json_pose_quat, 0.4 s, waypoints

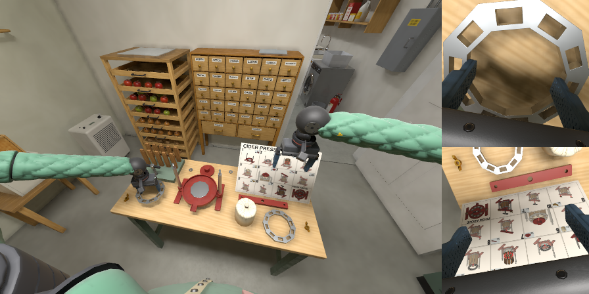R 569 -189 353, 0 0 -100, 0 100 0, 110. L 525 490 57, 0 0 -100, -29 96 0, 87. Camera 145 17 801, 73 13 -67, 17 -99 0
{"right": {"position": [0.569, -0.189, 0.353], "rotation": [0.001, 0.000, -1.000, 0.001], "gripper": 0.110}, "left": {"position": [0.525, 0.490, 0.057], "rotation": [0.000, 0.148, -0.989, -0.002], "gripper": 0.087}}

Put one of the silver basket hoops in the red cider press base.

{"right": {"position": [0.568, -0.189, 0.353], "rotation": [0.000, 0.000, -1.000, 0.001]}, "left": {"position": [0.524, 0.490, 0.129], "gripper": 0.090}}
